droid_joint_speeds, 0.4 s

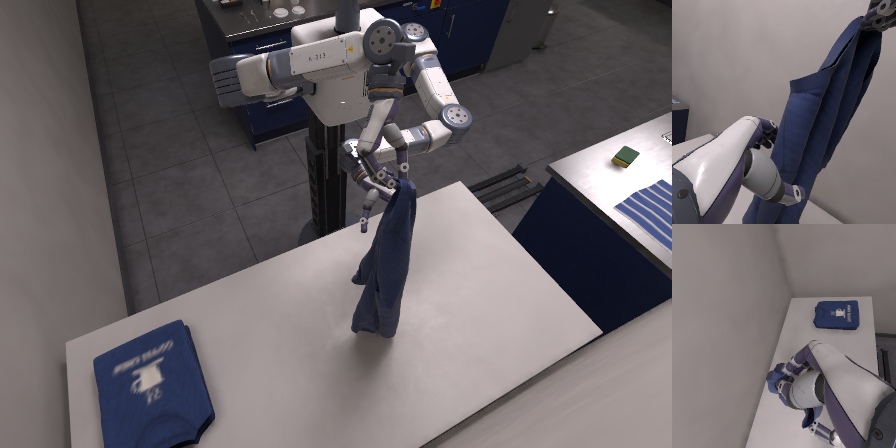R joints -52 147 83 80 78 -97 152, 659 -220 712, 71 29 -64, 3 -92 -38, 0, tips 16 48 121, 17 62 126, 4 56 125, -12 51 122, -28 53 109. L joints 77 -8 -88 88 -3 -96 149, 601 -197 468, 74 -52 -43, -66 -70 -28, 75, tips 15 -2 125, 21 -92 125, 4 -92 125, -12 -92 121, -28 -93 108. Torso joints 869. Base. Camera 997 -526 1183, -52 27 -81, 46 89 0

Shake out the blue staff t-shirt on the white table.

[0.00, 0.00, 0.00, 0.00, 0.00, 0.00, 0.00, 1.00, 0.000, 0.000, 0.000, 0.000, 0.000, 0.000, 0.000, 0.000, 0.000, 0.000, 0.000, 0.000, 0.000, 0.000, 0.000, -0.01, -0.04, 0.00, -0.10, -0.01, 0.07, 0.00, 0.36, 0.000, -0.013, 0.000, 0.000, 0.019, 0.000, 0.000, 0.015, 0.000, 0.000, 0.018, 0.000, 0.000, 0.018, 0.003, 0.000, 0.000, 0.000, 0.000]
